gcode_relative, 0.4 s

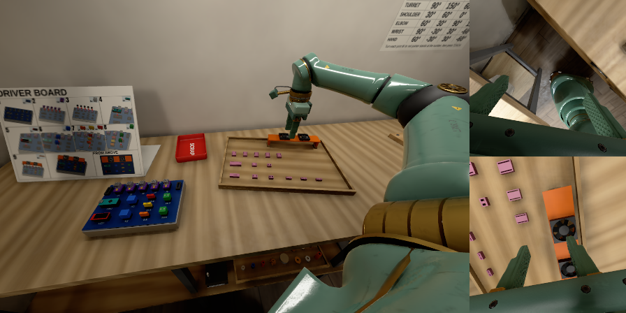R 468 -543 101, 0 1 -100, 76 -65 -1, 54. L 452 359 237, 0 0 -100, 0 -100 0, 110. Base. Head -38 40. Camera 182 -52 413, 61 -47 -64, -61 -79 0

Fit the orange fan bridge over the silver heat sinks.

T1 G91 G1 X0.5 Y-35.6 Z-16.3 A-0.2 B-0.2 C-0.6 S54.6
